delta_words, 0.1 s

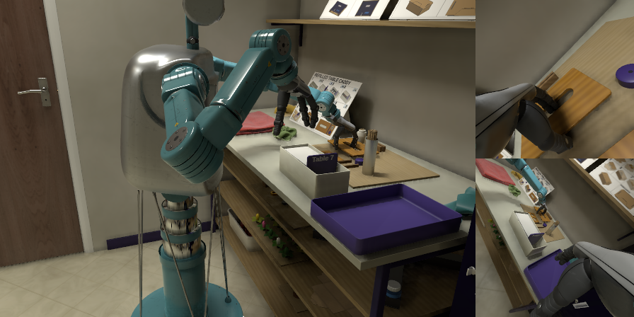R 136 252 914, 0 100 0, 76 1 65, 96, tips 15 -12 123, 21 106 124, 4 106 125. L 456 521 1571, 0 100 0, -96 0 -28, 60, tips 15 -9 125, 21 -84 125, 4 -84 126. Base. Camera 1375, 0 34 94, 100 0 0

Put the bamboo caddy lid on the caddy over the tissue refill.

R right 0t500500500i500500500m500500500 L down 1 tipaway 0 close 12t500491500i500509500m500509500
